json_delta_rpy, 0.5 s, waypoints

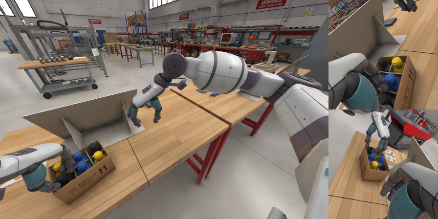R 571 -194 1035, 0 0 -100, 36 93 0, 54, tips 22 21 153, 30 95 154, 6 95 154. L 553 126 970, 0 1 -100, -83 56 0, 31, tips 21 -30 153, 30 -79 154, 5 -83 154. Base. Head -34 34. Camera 227 -50 1346, 68 -46 -57, -56 -83 0

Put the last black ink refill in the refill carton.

{"right": {"position": {"x": 0.1, "y": 0.0, "z": 0.0}, "thumb": {"thumb_x": 0.1, "thumb_y": -0.3, "thumb_z": 0.0}, "index": {"index_x": 0.0, "index_y": 0.1, "index_z": 0.0}, "middle": {"middle_x": 0.0, "middle_y": 0.1, "middle_z": 0.0}}, "left": {"position": {"x": 0.2, "y": 0.6, "z": 4.9}, "grip": 0.24, "thumb": {"thumb_x": 0.2, "thumb_y": -3.5, "thumb_z": 0.1}, "index": {"index_x": 0.0, "index_y": -2.1, "index_z": 0.0}, "middle": {"middle_x": 0.0, "middle_y": -0.1, "middle_z": 0.0}}, "base": {"forward": 0.1, "left": 0.0, "turn_left": 0.0}}
